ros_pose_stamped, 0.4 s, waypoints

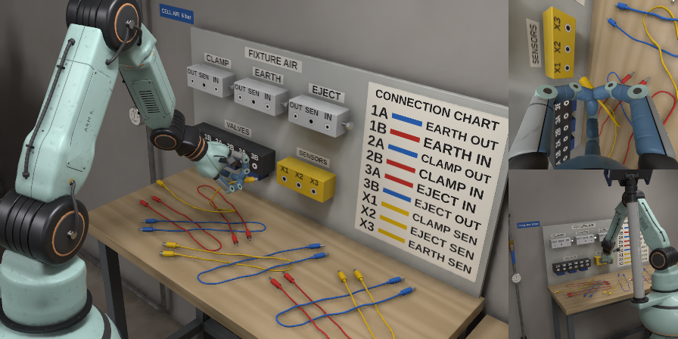R 527 58 175, 67 -27 -69, -58 39 -72, 1, tips 0 -7 131, 7 3 133, -10 4 132. Base. Camera -397 -860 880, 64 61 -46, 69 -72 0
pose: {position: {x: 0.5271, y: 0.0582, z: 0.1753}, orientation: {x: -0.458, y: 0.796, z: -0.312, w: 0.243}}
gripper: {position: 0.0014}
thumb: {thumb_x: 0.0000, thumb_y: -0.0075, thumb_z: 0.1306}
index: {index_x: 0.0074, index_y: 0.0032, index_z: 0.1326}
middle: {middle_x: -0.0098, middle_y: 0.0036, middle_z: 0.1319}
base: {forward: 0.0000, left: 0.0000, turn_left: 0.000}

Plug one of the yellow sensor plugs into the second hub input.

pose: {position: {x: 0.5822, y: -0.0077, z: 0.1331}, orientation: {x: -0.650, y: 0.629, z: -0.394, w: 0.166}}
gripper: {position: 0.0000}
thumb: {thumb_x: 0.0000, thumb_y: -0.0038, thumb_z: 0.1284}
index: {index_x: -0.0023, index_y: -0.0011, index_z: 0.1255}
middle: {middle_x: -0.0011, middle_y: 0.0002, middle_z: 0.1257}
